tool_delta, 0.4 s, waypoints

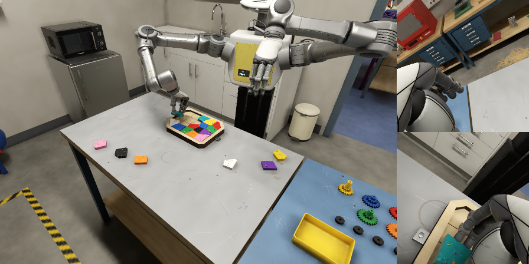R -113 623 1064, -13 98 -12, 67 17 72, 30, tips 15 27 134, 26 74 136, 7 74 135, -12 46 60. L 201 303 705, 0 100 0, 42 0 91, 104, tips 9 10 133, 25 -112 135, 7 -113 135, -11 -113 131. Base. Camera 1543, 0 58 81, 100 0 0

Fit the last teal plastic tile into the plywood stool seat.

R501505506499499505485t501514497i499492498m500494498r500500500 L500499501 B500500500
